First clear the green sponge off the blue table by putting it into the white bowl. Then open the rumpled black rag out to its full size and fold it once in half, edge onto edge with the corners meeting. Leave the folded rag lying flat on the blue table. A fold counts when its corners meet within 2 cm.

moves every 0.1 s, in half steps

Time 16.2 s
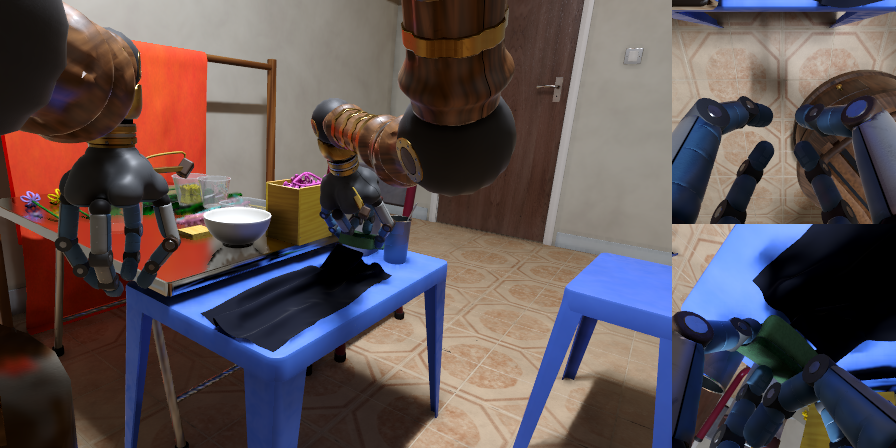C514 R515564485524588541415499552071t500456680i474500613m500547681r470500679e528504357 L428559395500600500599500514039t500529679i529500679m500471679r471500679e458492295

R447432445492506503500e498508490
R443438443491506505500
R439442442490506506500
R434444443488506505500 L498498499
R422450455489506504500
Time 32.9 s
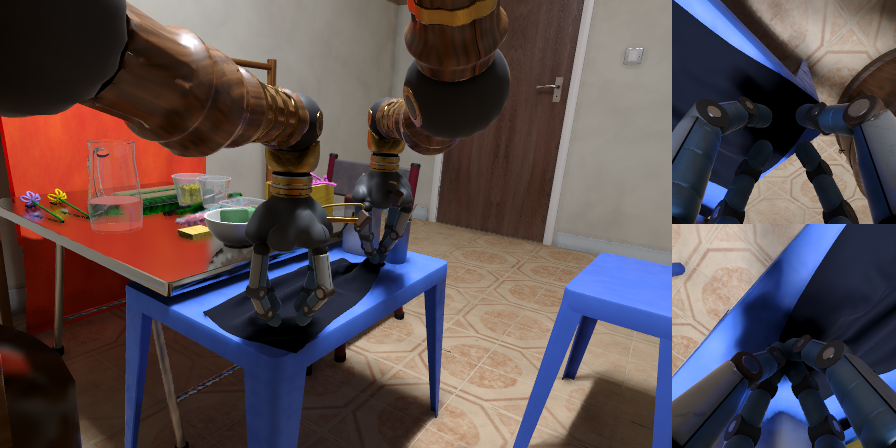C514 R526572477500600500420500560000t500494681i512500680m500512680r490502680e531491373 L485575408499600500580500440041t500530678i530499679m502470679r470501679e458488308

R499504493 L506526501r499499500
R499504493 L503528499t500499500m499500500
R498504495 L496526500r501500500
R498504495 L489520504
L484512510m499501500r501500500e497496514
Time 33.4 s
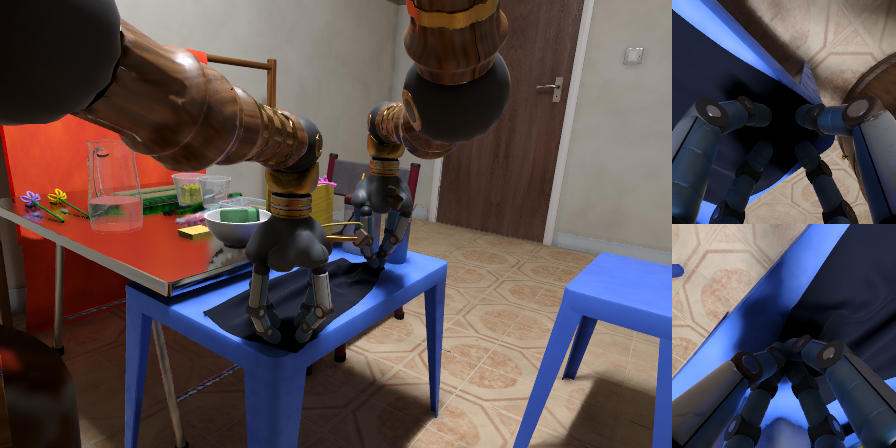C514 R526574476500600500420500560000t500494681i512500680m500512680r490502680e531492372 L485582409500600500580500440040t500530678i529500679m501470679r470500679e456490311

L478502514
L472500515
L472500517
L478494514
L485484508i500501500r500499500
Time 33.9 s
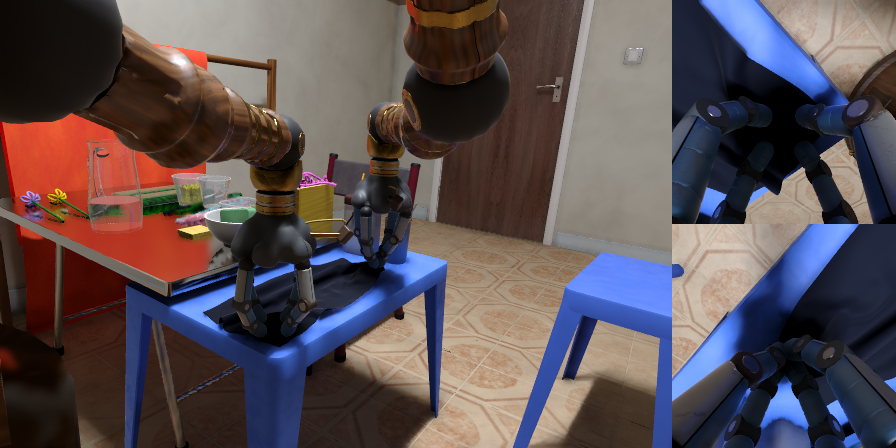C514 R526574476500600500420500560000t500494681i512500680m500512680r490502680e531492372 L479582414500600500580500440039t500530678i529500679m500471679r471500679e455489314

L496476500
L505474494i500501500
L511478492i500499500
L516484490i500499500
R499498497 L517490488
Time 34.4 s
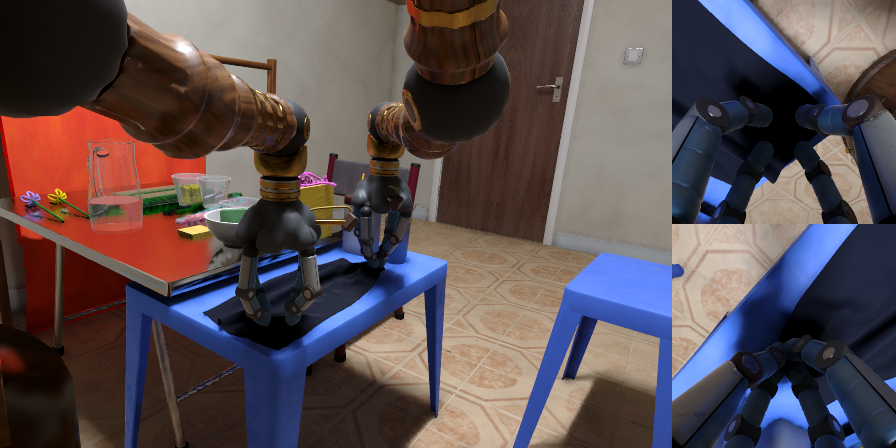C514 R526574476500600500420500560000t500494681i512500680m500512680r490502680e531492372 L481576412500600500580500440039t500530678i529500679m500471679r471500679e457489312

L514494489
L507496495
L504496497
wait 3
L498498499
L499500497
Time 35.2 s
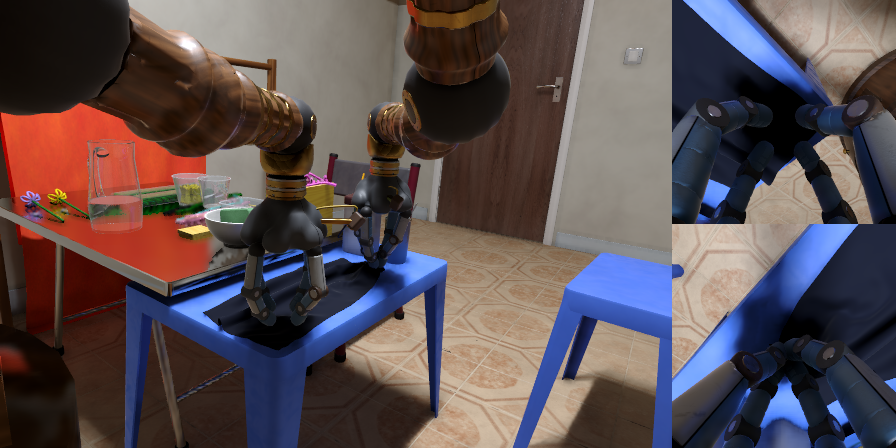C514 R526574475500600500420500560000t500494681i512500680m500511680r490502680e531492372 L483576411500600500580500440039t500530678i529500679m500471679r471500679e458488311

L501502494
L503502490
L501502489
L501504489
L503504488
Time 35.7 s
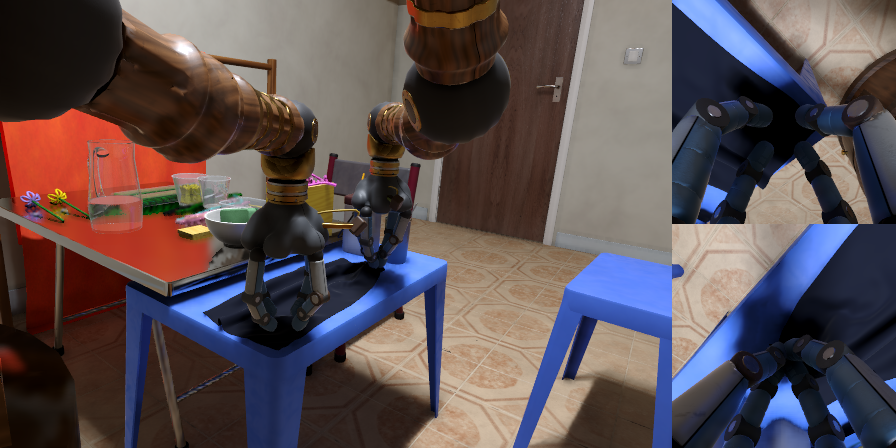C514 R526574475500600500420500560000t500494681i512500680m500511680r490502680e531492372 L484577409500600500580500440039t500530678i529500679m500471679r471500679e457489309

L503502488
L501502489
L501504489
L503504490
L504506493
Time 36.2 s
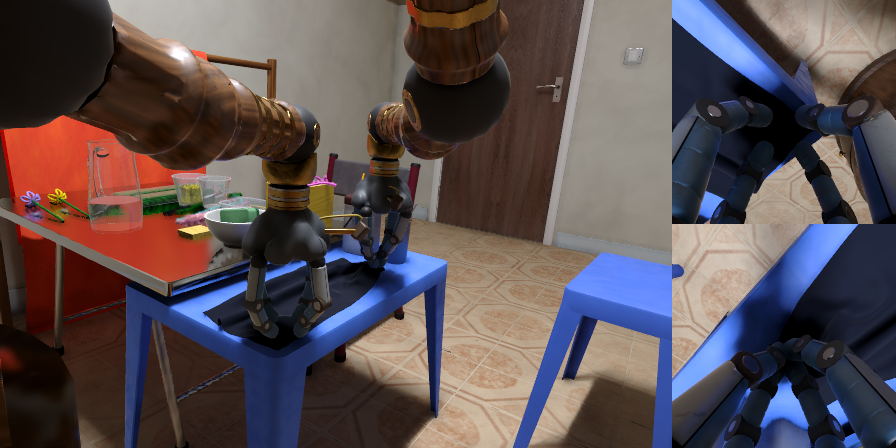C514 R526574475500600500420500560000t500494681i512500680m500511680r490502680e531492372 L485579407500600500580500440039t500530678i529500679m500471679r471500679e457490307

L502508496
L498510499
L498508499
L499508497
L499510497
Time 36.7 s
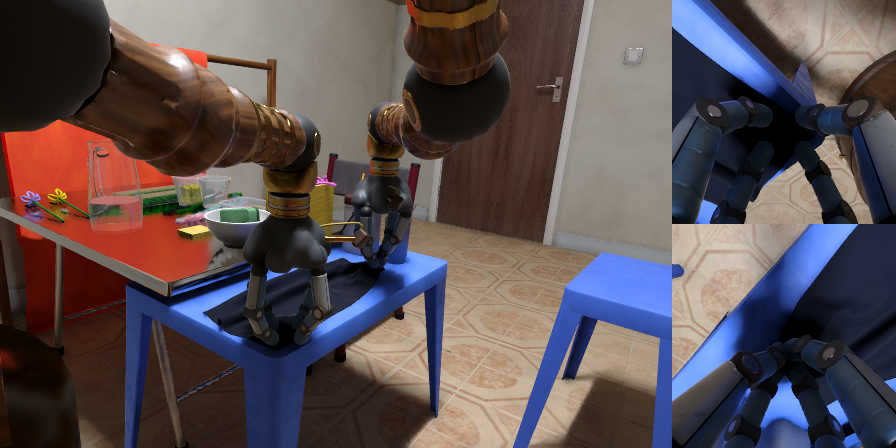C514 R526574475500600500420500560000t500494681i512500680m500511680r490502680e531492372 L485582406500600500580500440039t500530678i529500679m500471679r471500679e456491308

L498510499
L498508499
L498498499
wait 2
L499498497
hold
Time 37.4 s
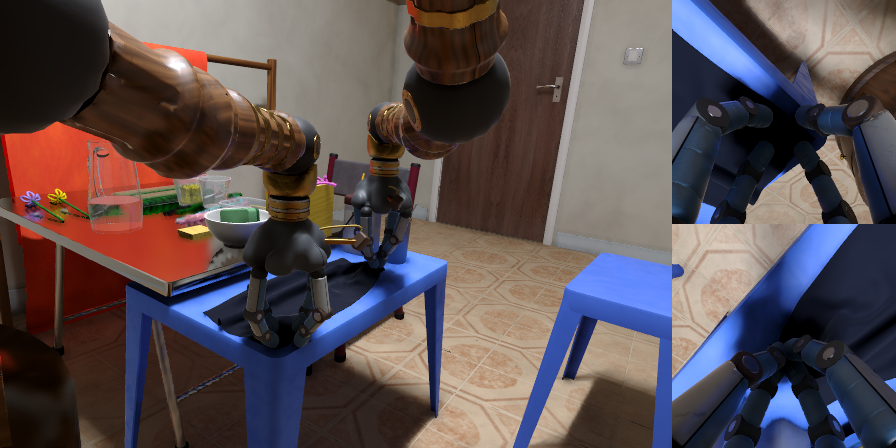C514 R526574475500600500420500560000t500494681i512500680m500511680r490502680e531492372 L485582406500600500580500440039t500530678i529500679m500471679r471500679e456491308

hold
L498502499i501501500
L498504499
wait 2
Lt500496501i496500501m500504501r504500501
hold
Lt500495500i496500500m500504500r504500500
Lt500500499i495500500m500505500r505500500
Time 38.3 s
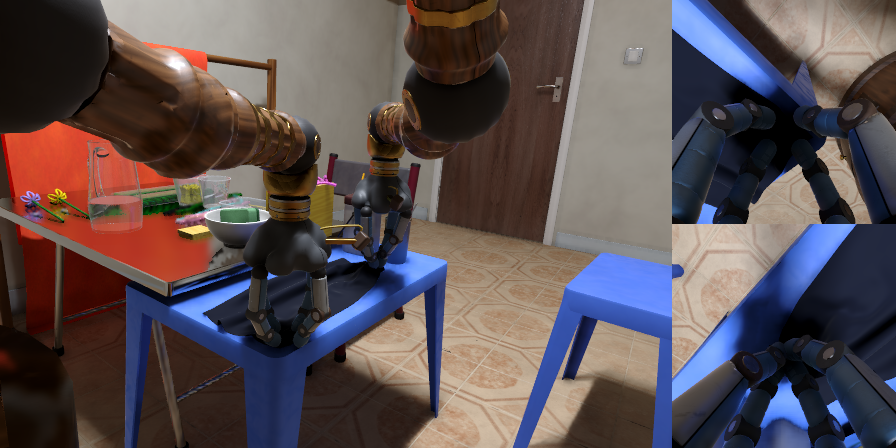C514 R526574475500600500420500560000t500494681i512500680m500511680r490502680e531492372 L485582406500600500580500440033t500527680i525500679m500475679r475500679e456491308

Lt500501499i495500500m500505500r505500500
Li496500500m500504500r504500500
Li495500500m500505500r505500500
Li496500500m500504500r504500500
Li496500501m500504501r504500501
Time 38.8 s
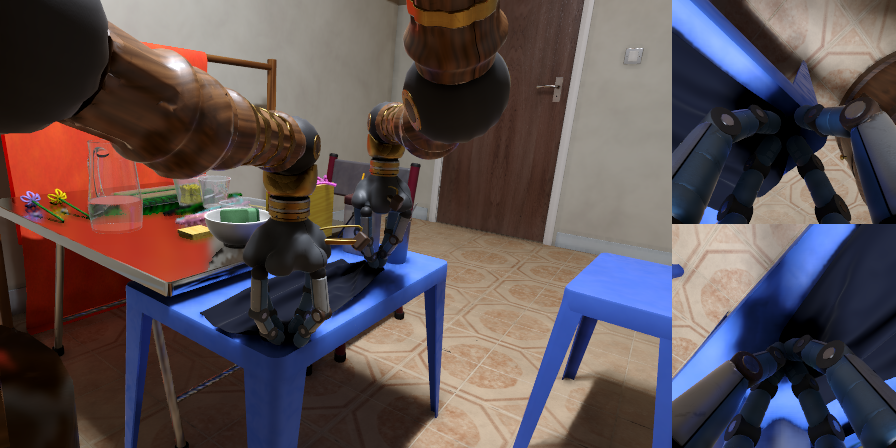C514 R526574475500600500420500560000t500494681i512500680m500511680r490502680e531492372 L485582407500600500580500440026t500528679i517500678m500483678r483500678e456491308

Li496500501m500504501r504500501
Li496500500m500504500r504500500
Li495500500m500505500r505500500
Li495500500m500505500r505500500
Li495500500m500505500r505500500
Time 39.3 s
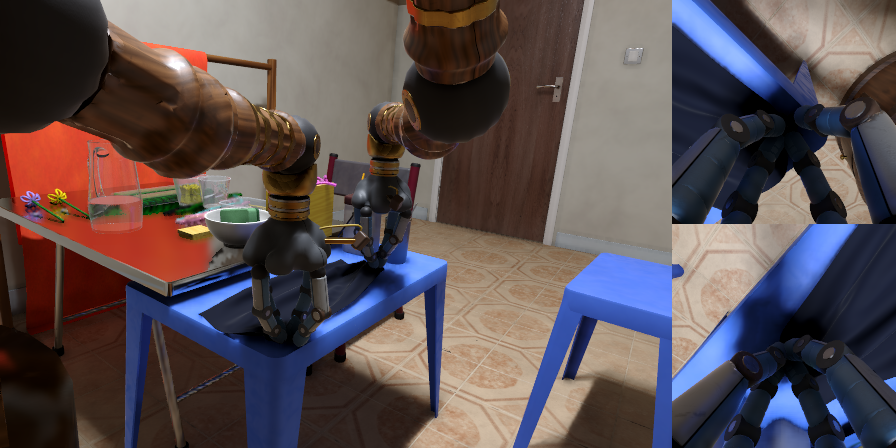C514 R526574475500600500420500560000t500494681i512500680m500511680r490502680e531492372 L485582407500600501580501440021t500528679i512501680m500488680r488500680e456491308

Lt500499500i497499499m500504499r502500499
Lt500493497i490499494m500510494r510499494
Lt500497500i496499499m499502499r502499499
Lt500496501i493498502
Lr501498500
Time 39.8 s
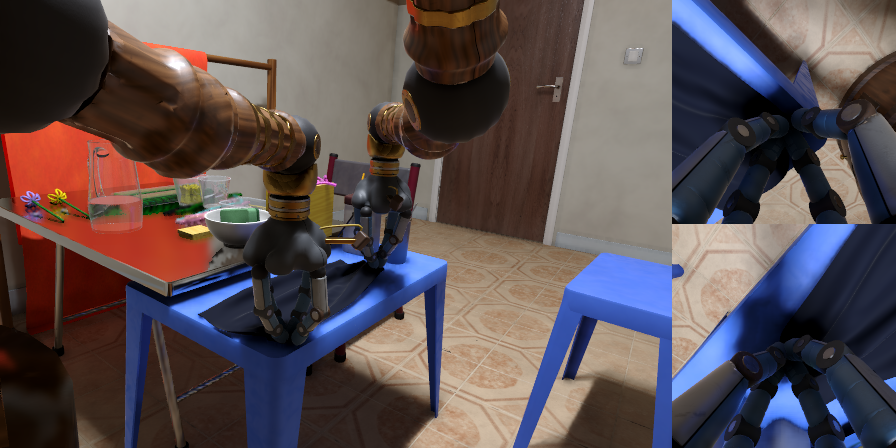C514 R526574475500600500420500560000t500494681i512500680m500511680r490502680e531492372 L485582407500600501580501440016t500524679i508502681m499489680r489502680e456491308

Lt500495500i494498499
L497508496t500494500
Lt500494500
Lt500494500
Lt500493499
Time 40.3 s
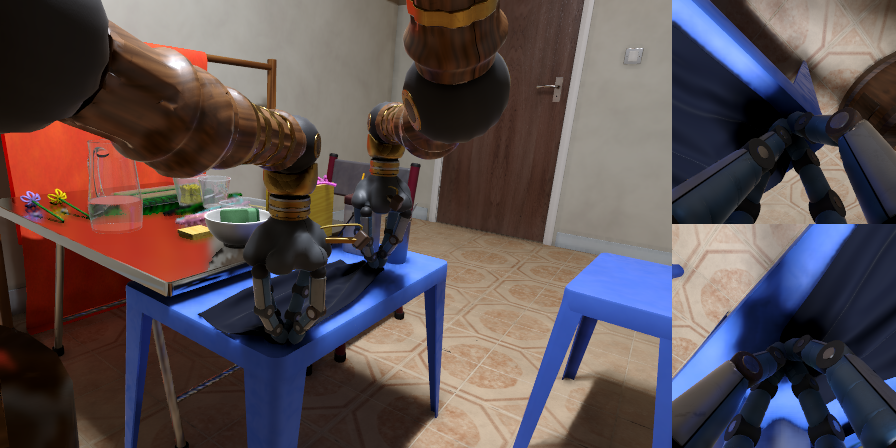C514 R526574475500600500420500560000t500494681i512500680m500511680r490502680e531492372 L485582407500600501580501440009t500517680i503503681m498488680r489501680e456491308

Lt500493499
L497506496t500492498
Lt500491498
Lt500491498
Lt500490498
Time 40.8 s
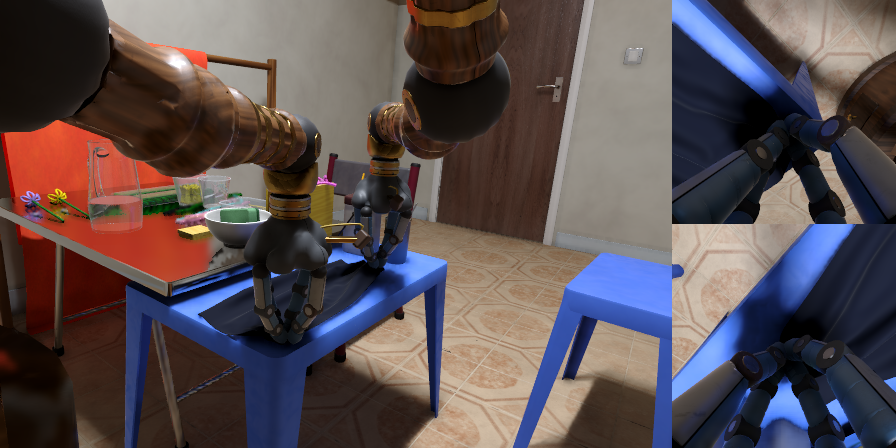C514 R526574475500600500420500560000t500494681i512500680m500511680r490502680e531492372 L485582406500600500580500440008t500513682i504499681m498486681r488500681e456491308

Lt500489498
Lt500487494i488501494m502516492r513500493
L494508499t500479487i474502485m502529483r526500485
L494506499t500472480i463503474m502540472r536501475
L496506498i462503473m502540472r535500475
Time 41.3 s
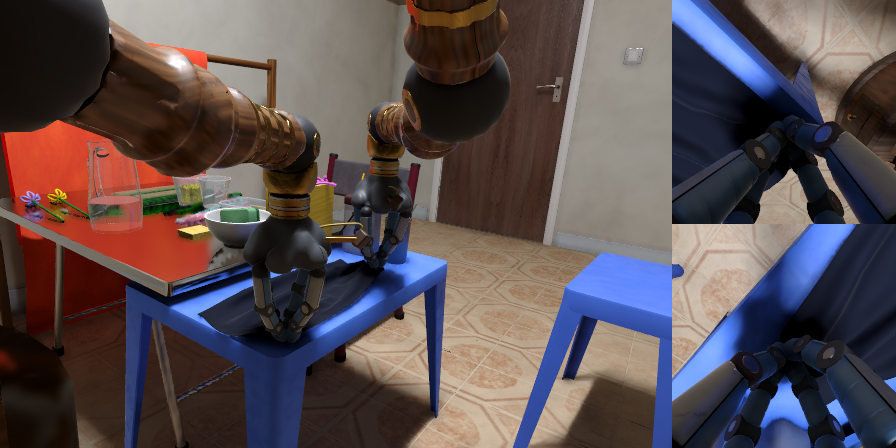C514 R526574475500600500420500560000t500494681i512500680m500511680r490502680e531492372 L485582407500600500580500440004t500510681i504498681m497486681r491499680e456491308

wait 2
L497504496
R501494498 L494496499
R500490500 L490486502
R500488500 L488474505
R500486500 L488466507
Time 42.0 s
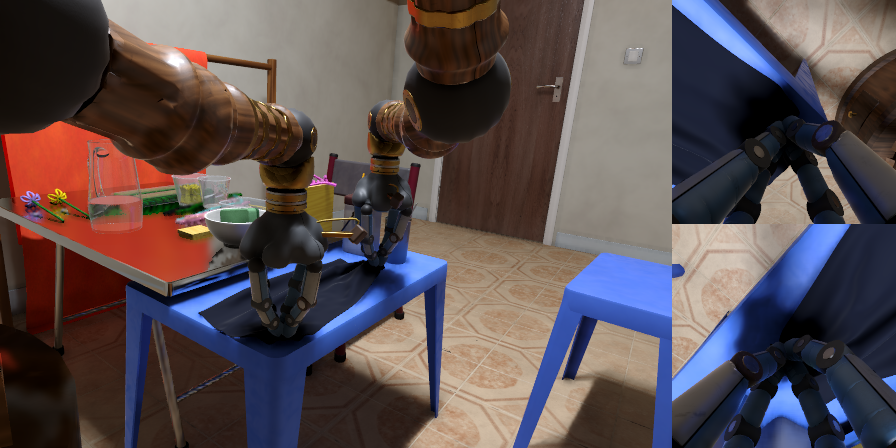C514 R526573476500600500420500560000t500494681i512500680m500511680r490502680e531492372 L483579407500600500580500440004t500510681i504498681m497486681r491500680e456491308

R500484500 L488466507498500499500
R500486500 L488470505
R501490498 L491474505
R501492498 L493478505
L495488502
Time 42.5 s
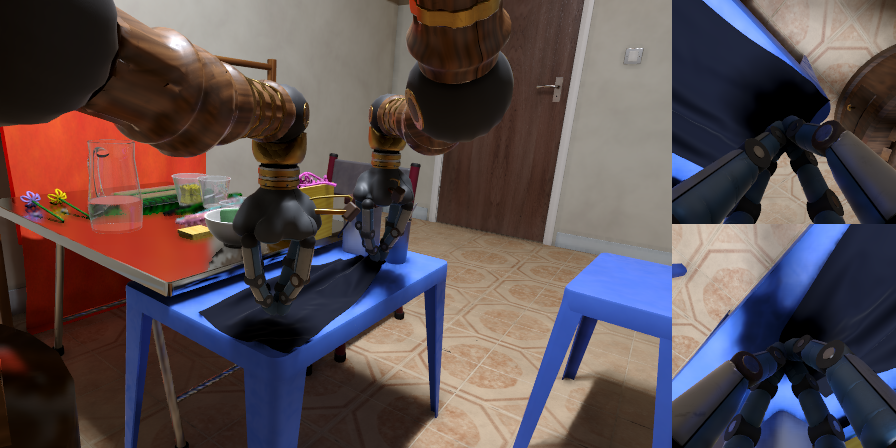C514 R526571476500600500420500560000t500494681i512500680m500511680r490502680e532492372 L481571409500600500580499440004t500510681i504498681m497486681r491500680e457489308

R498496499 Lt500484491i484502487m503524487r519500489
Lt500486491i487502488m503521488r517500490
L498498499t500490493i491501491m502516491r512500493
Lt500492495i494502494m502513493r509500495
Lt500493496i496502497m502510495r506500497
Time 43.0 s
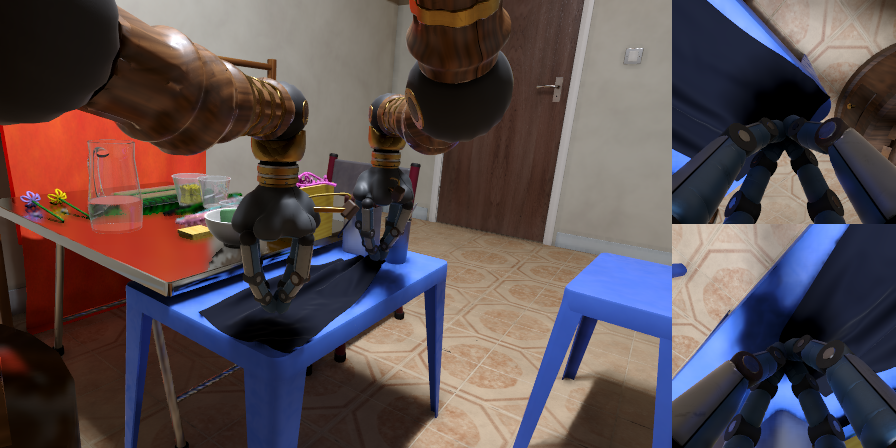C514 R526570476500600500420500560000t500494681i512500680m500511680r490502680e532492372 L480571409500600499580500440005t500511681i507498679m497486682r490500680e457489308

R499498497 L504500497t500496497i499502498m502507496r503499498
R496502494 L510504494500498500500t500508499i511502500m501495498r491499500
R495506488 L519508489500496500500t500519498i524502500m501480500r478499501
R494508486 L525510485502496501500t500521499i525501500m500477500r476498501
R493508488 L525510485502494501500t500516499i520500500m500482499r481499499
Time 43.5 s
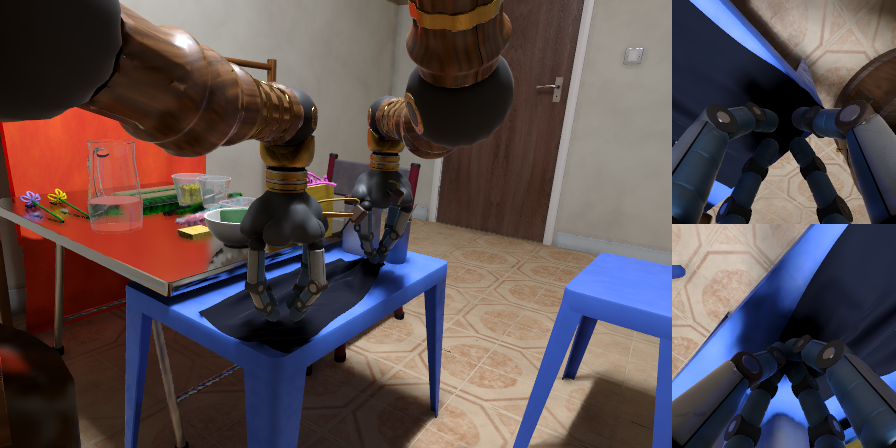C514 R526572474500600500420500560000t500494681i512500680m500511680r490502680e531494370 L484573408500600500581500442038t500529679i526500678m498472681r473499680e458489307

R493508488 L522510486500494500500m501492498
R495506488 L521510488500496500500m501498499
R495506491 L516508490501496498500i501500500r499501500
R496502494 L511504492
Lt500499500
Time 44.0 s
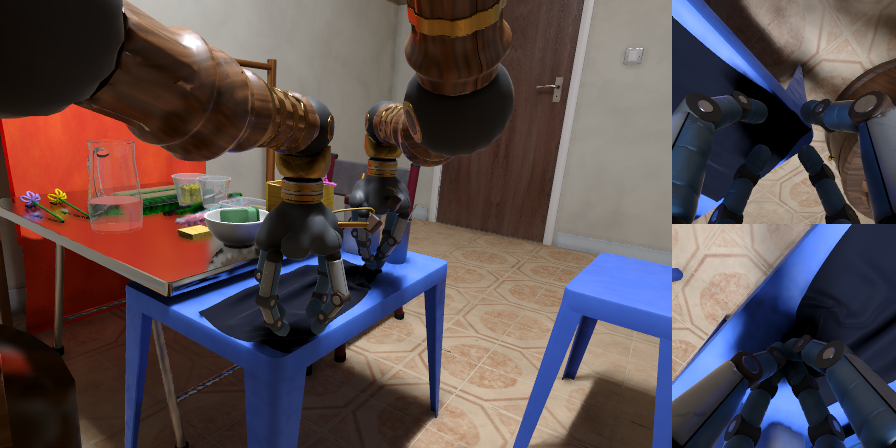C514 R524574472500600500420500560000t500494681i512500680m500511680r490502680e531496368 L490576405500600500584500445052t500536679i536500678m499464679r464499679e459488306

Lm501501500r501501500
R498498499
Lr501500500
L498502499
L498506499502500501500
L498508499
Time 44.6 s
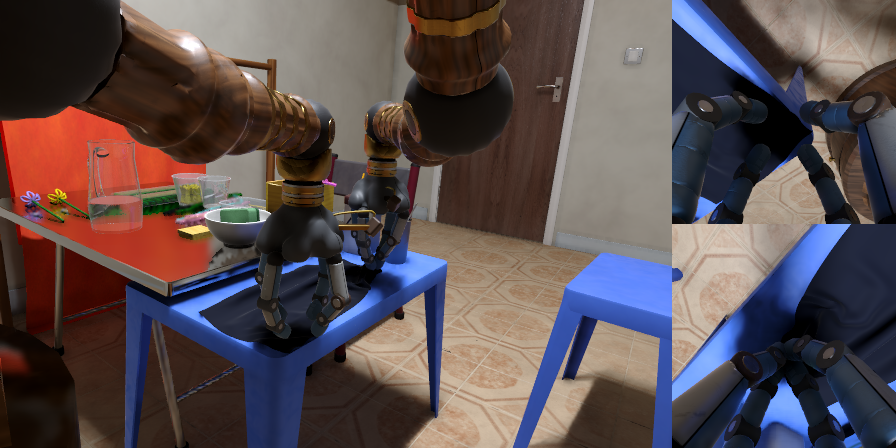C514 R524574472500600500420500560000t500494681i512500680m500511680r490502680e531495368 L490577405500600500584500445051t500535679i536500678m500465679r465500679e459489306

L498508499
L498510499500498500500
R499498497 L499510497
L499508497500500500500
L499508497
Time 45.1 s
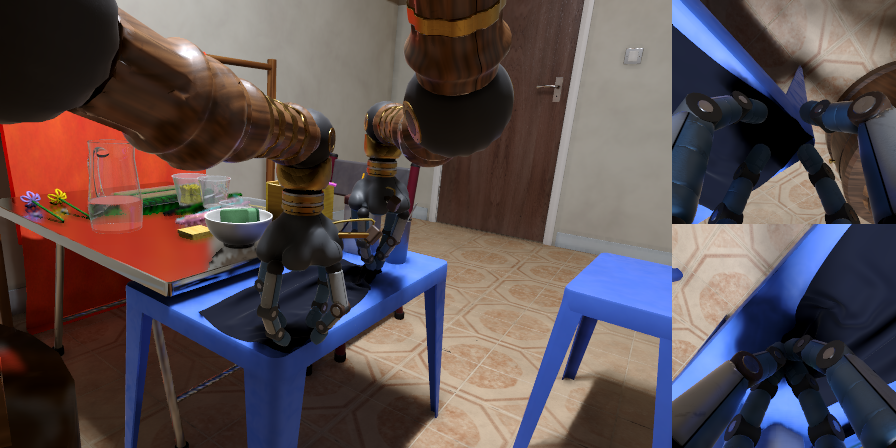C514 R524574472500600500420500560000t500494681i512500680m500511680r490502680e531496368 L490580405499600500584501446051t500535679i536500678m500465679r465500679e458489307

L500510500e503494508
L500510500
L501508498
L497510496
L499510497
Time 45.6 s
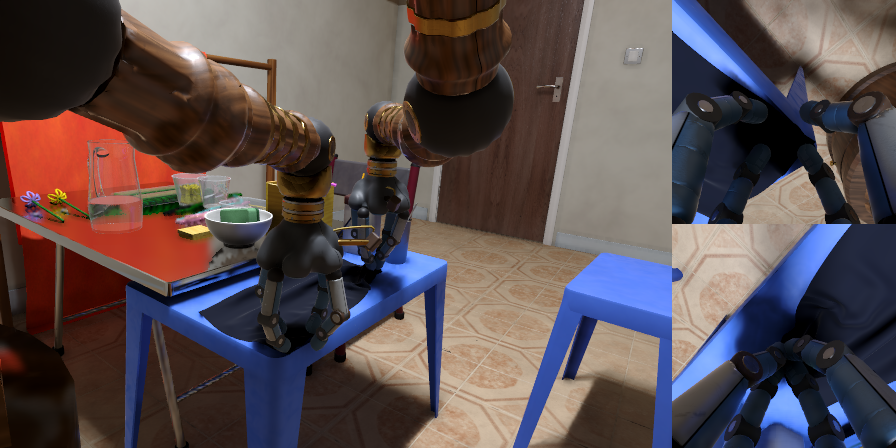C514 R524574472500600500420500560000t500494681i512500680m500511680r490502680e531496368 L490582405499600500584501446050t500535679i535500678m500466679r466500678e458489308

L499498497
Li499500501
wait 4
L498502499
L498504499i501501500
hold
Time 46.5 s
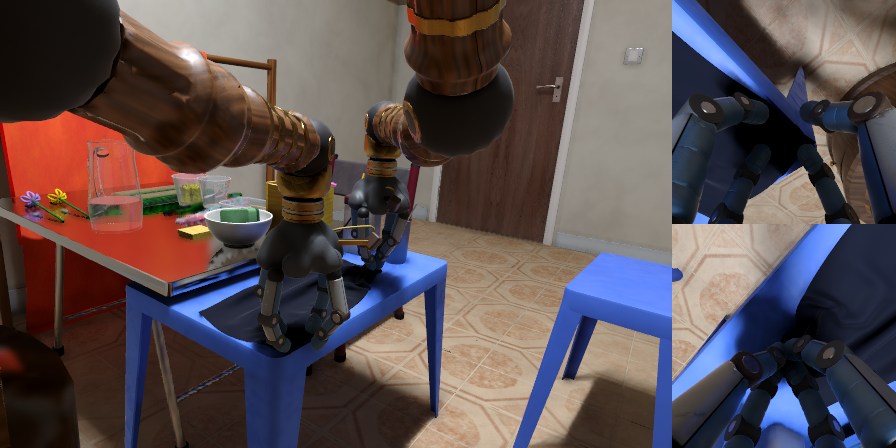C514 R524574472500600500420500560000t500494681i512500680m500511680r490502680e531496368 L490582405500600501584501446050t500535679i534500679m500466679r465500678e458489308

hold
Lt500495500i496500500m501505500r504500500
hold
Lt500495500i496500500m500505500r504500500
Lt500495500i496500500m500504500r504500500
L499502497t500495500i496500501m500504501r504500501
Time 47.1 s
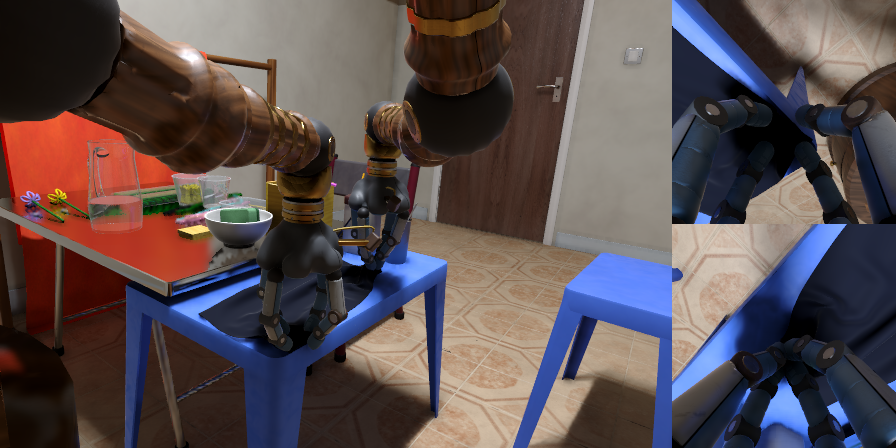C514 R524574472500600500420500560000t500494681i512500680m500511680r490502680e531496368 L490582405499600501584501446037t500529679i529500678m500472678r471500678e458489308

Lt500495500m500504501
Lt500495500i496500500m500504500r504500500
Lt500495500i495500500m500505500r505500500
Lt500495500i495500500m500505500r505500500
Lt500495500i496500500m500504500r504500500
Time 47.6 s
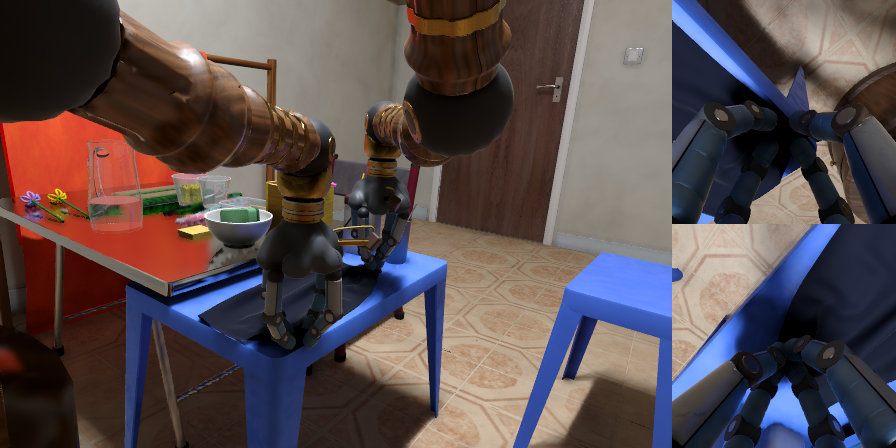C514 R524574472500600500420500560000t500494681i512500680m500511680r490502680e531496368 L490582405499600501584501446022t500520679i522500678m500479679r478500678e458489308

Lt500495500i496500500m500504500r504500500
Lt500495500i496500501m500504501r504500501
Lt500495500i496500501m500504501r504500501
L499504497t500495499i496500500m500504500r504500500
Lt500494500i495500500m500505500r505500500
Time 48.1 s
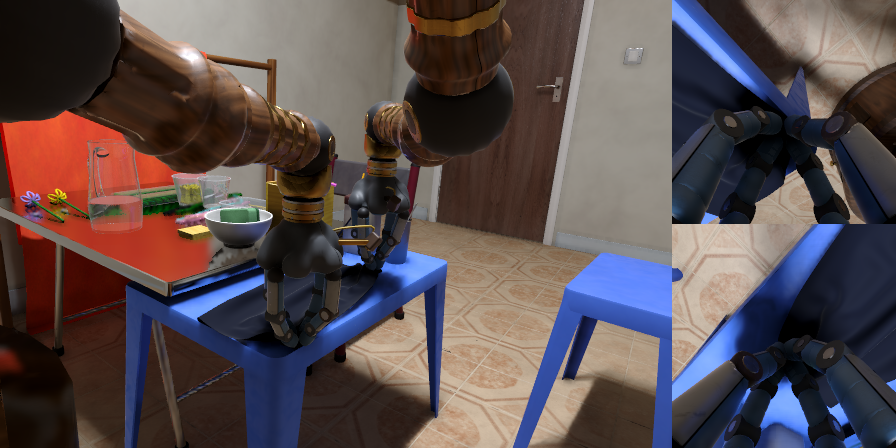C514 R524574472500600500420500560000t500494681i512500680m500511680r490502680e531496368 L490582405500600501584501446008t500513679i516500679m500486679r484500679e458489308

Lt500495500i495500500m500505500r505500500
Lt500494500i495500500m500505500r505500500
Lt500497499i500500499m500501499r506500499
L496504498r508500499
Lt500495497i495500498m500505498r504499498
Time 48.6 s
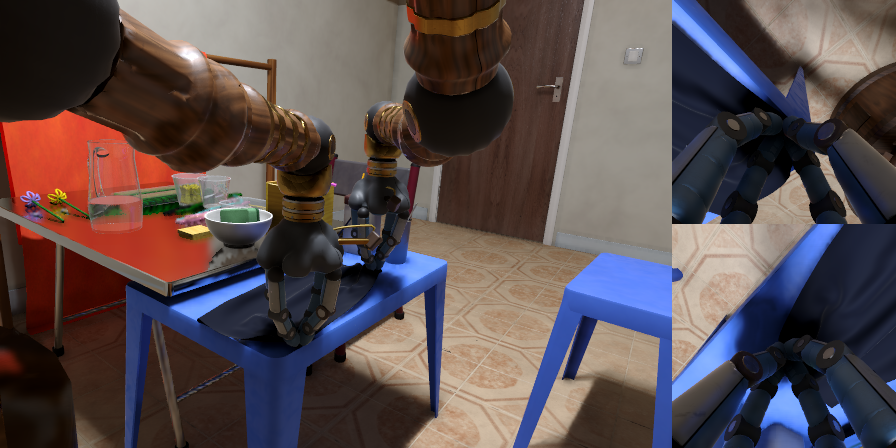C514 R524574472500600500420500560000t500494681i512500680m500511680r490502680e531496368 L490582405499600500584501446005t500510681i516500680m501486680r489501680e458489308

L498504499t500487493i483500492m499517491r514499491
Lt500479487i472500483m499528482r525499482
Lt500474483i465500476m500535475r533499475
hold
hold
L499502497
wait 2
R499494497 L496494500500502500500
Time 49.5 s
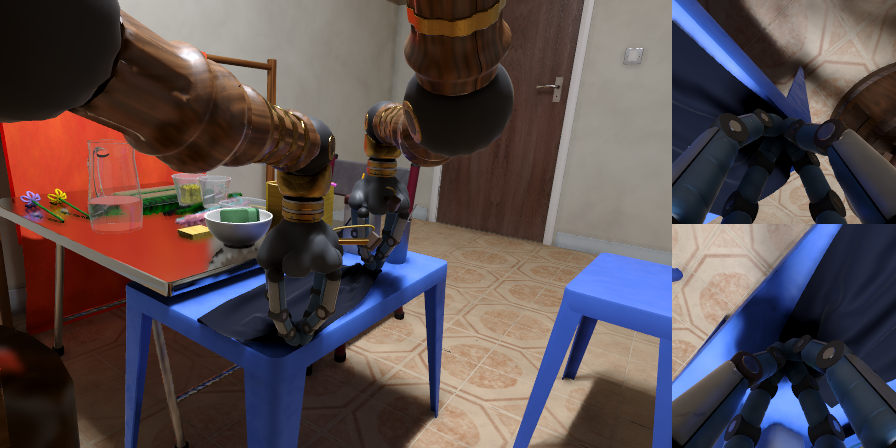C514 R524574472500600500420500560000t500494681i512500680m500511680r490502680e531496368 L490582405500600500584501446001t500509680i513500679m500488679r489501679e458489308

R498490499 L491482505500504500500
R498488499 L488470507500504500500r532499476
R498486499 L487464509500506500500
R499486497 L487466509500506500500
R501488498 L487468509498504499500
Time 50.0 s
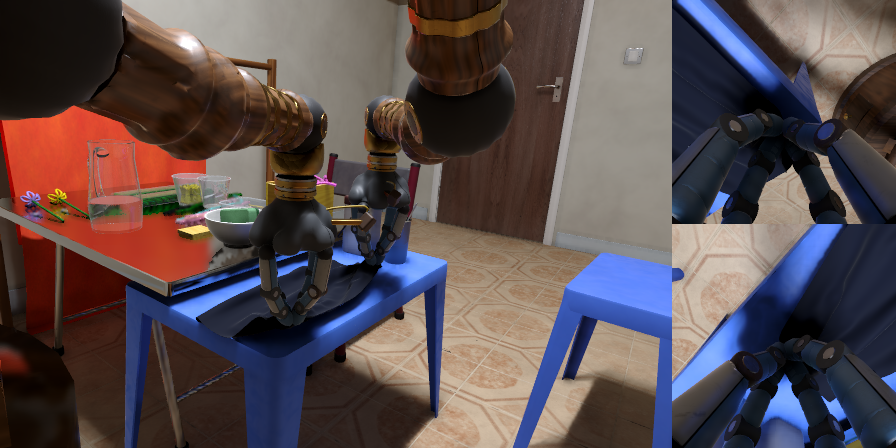C514 R524571472500600500420500560000t500494681i512500680m500511680r490502680e531496368 L487574408500600500581500442001t500509680i513500679m500488679r489501679e458489308

R500490500 L489474508498504499500
R498492499 L493480505500504500500
R499494497 L495488502
R499496497
hold
hold
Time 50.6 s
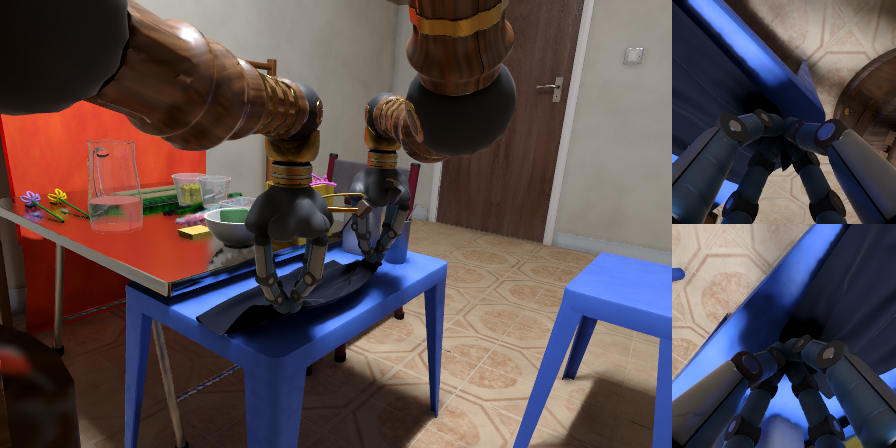C514 R524570472500600500420500560000t500494681i512500680m500511680r490502680e531495368 L485571409500600500580500440001t500509680i513500679m500488679r489501679e459488308

R488482510 L484482510
R479466521 L469466523
R469452532 L456452536
R465442541 L448442543e506480538
R461436543 L445436549
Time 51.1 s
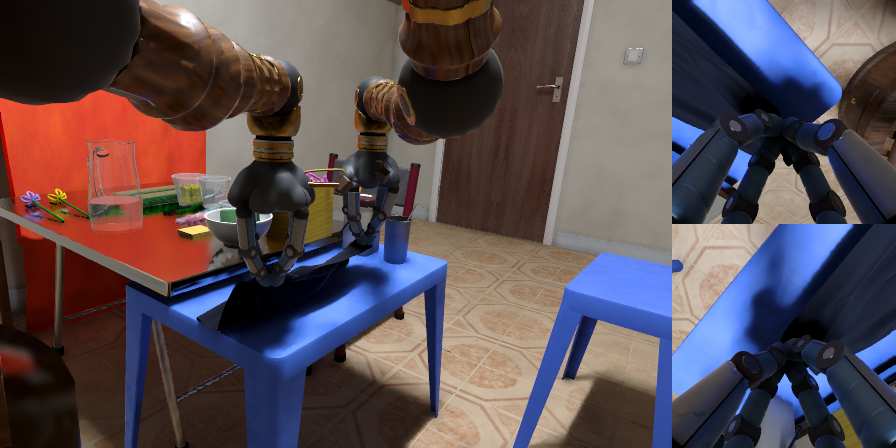C514 R518561479500600500420500560000t500494681i512500680m500511680r490502680e529490375 L476561416500600500580500440001t500509680i513500679m500488679r489501679e459486313

R461434543 L443436548
R459432542 L442432545
R458428540 L445428544
R459422538 L449424540
R461418534 L454420535e504466546
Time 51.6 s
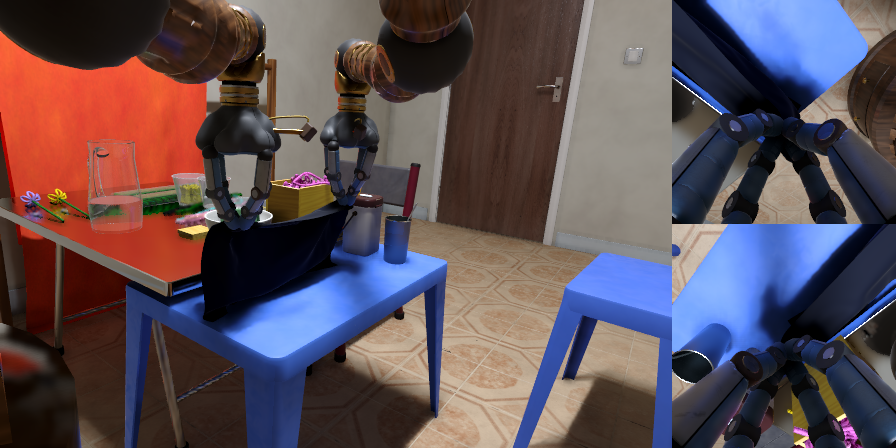C514 R507542491500600500420500560000t500494681i512500680m500511680r490502680e524478388 L461542429500600500580500440001t500509680i513500679m500488679r489501679e459480325

R465420527 L461422530e506464543
R469426523 L466426524e503468539
R471434519 L471434519e501472534
R475442515 L477444515
R481452511 L480456513
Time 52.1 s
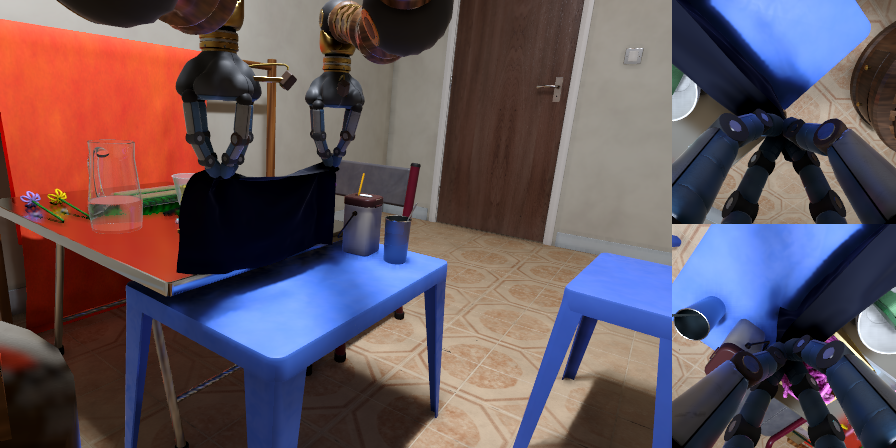C514 R499523498500600500420500560000t500494681i512500680m500511680r490502680e519467396 L452523436500600500580500440001t500509680i513500679m500488679r489501679e460472334

R485464508 L486466511e507474521
R491480505 L492480503e509478513
R498492499 Le504490506
hold
hold
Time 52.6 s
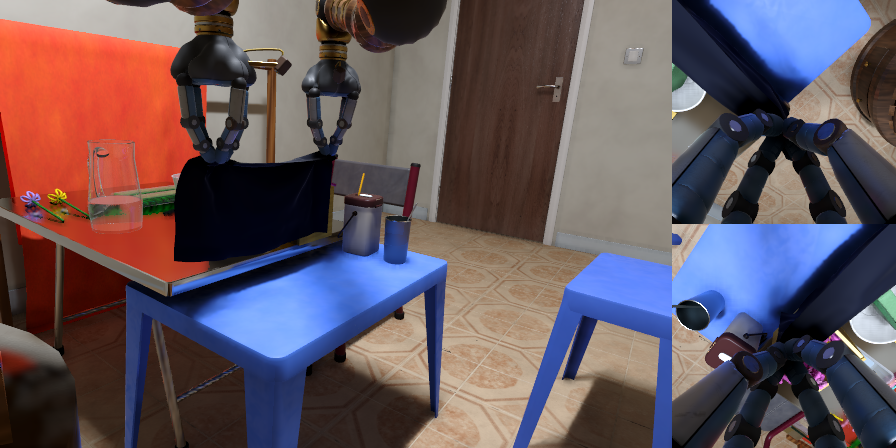C514 R497518499500600500420500560000t500494681i512500680m500511680r490502680e518464398 L451518438500600500580500440001t500509680i513500679m500488679r489501679e462469336

hold
hold
hold
hold
hold
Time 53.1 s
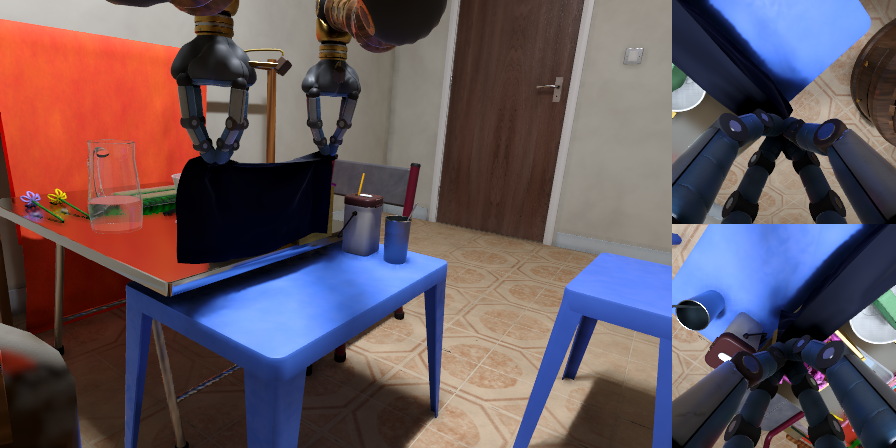C514 R497519499500600500420500560000t500494681i512500680m500511680r490502680e518464398 L451519438500600500580500440001t500509680i513500679m500488679r489501679e462469336

hold
hold
hold
hold
R511518487 L511518487
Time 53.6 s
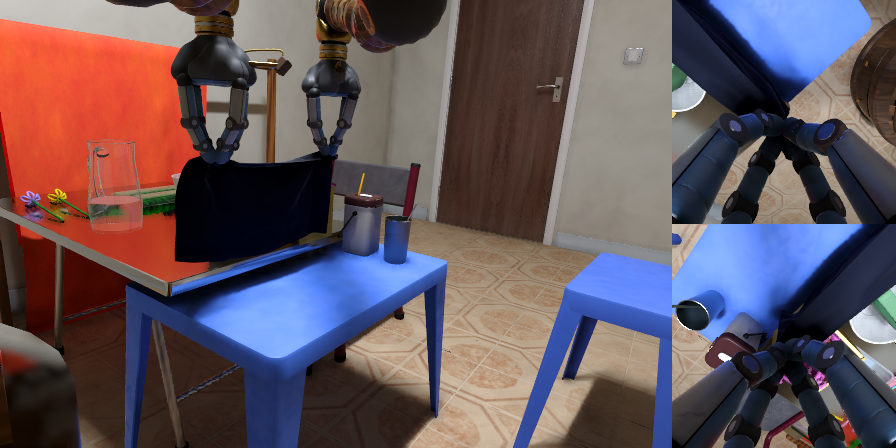C514 R497519499500600500420500560000t500494681i512500680m500511680r490502680e518464398 L451519438500600500580500440001t500509680i513500679m500488679r489501679e462469336

R525540476500498500500 L525540476
R538560467 L536558467502502501500
R544568464 L543570463
R550574457e531546459 L549576459500500500500
R552574457e533544456 L552574457
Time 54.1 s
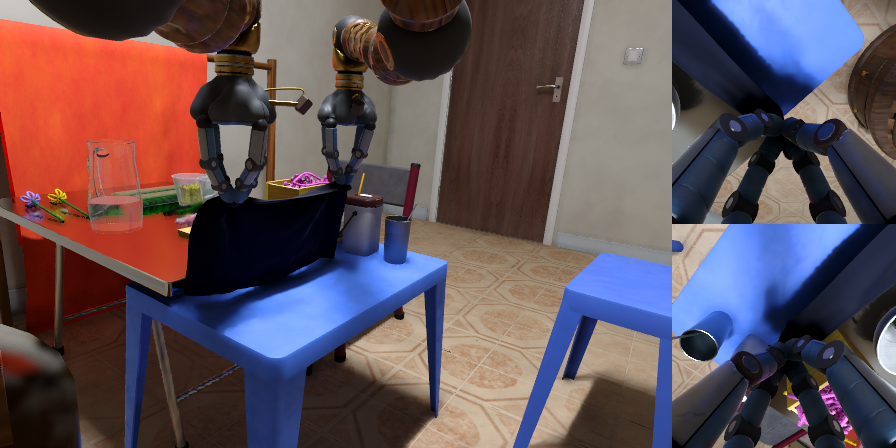C514 R508535491500600500420500560000t500494681i512500680m500511680r490502680e525476388 L461535429499600500580501440001t500509680i513500679m500488679r489501679e462477325

R556572454 L556572454
R559568453 L559570453
R561566452 L561566452e503516462
R561566452500500500500 L559566451e504512464
R559568451 L559568451
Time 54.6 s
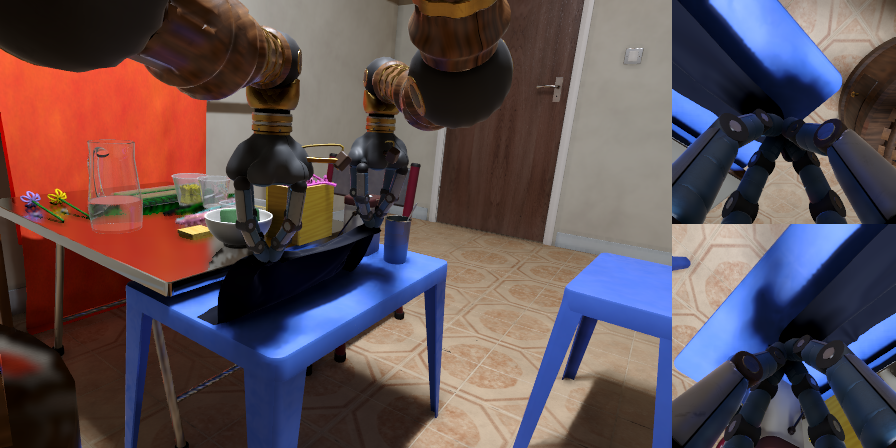C514 R524555478500600500420500560000t500494681i512500680m500511680r490502680e533489374 L478556416499600500580501440001t500509680i513500679m500488679r489501679e462482313

R559568453 L559568451
R554566457 L555566456
R548560461 L548560461
R541554466 L541554466
R535548470 L534546472
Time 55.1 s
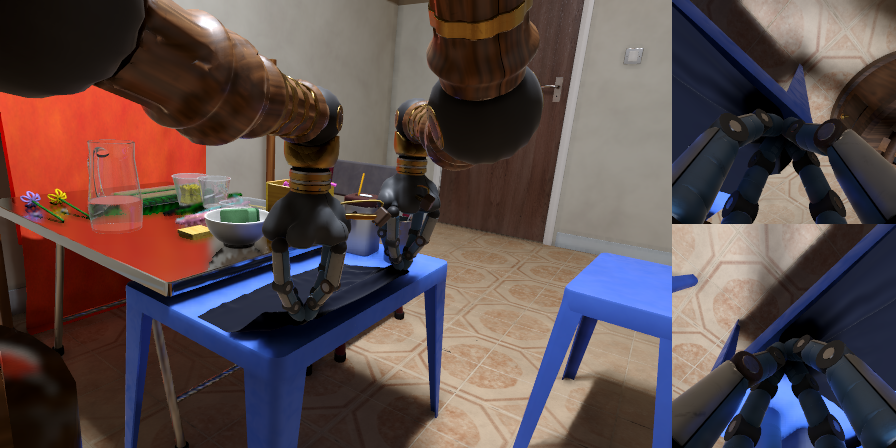C514 R539574467499600500420500560000t500494681i512500680m500511680r490502680e536497363 L493574405499600500580501440001t500509680i513500679m500488679r489501679e461486307

R527536477 L526538479
R519528483 L519528485
R509514491 L509514491
hold
R499496497
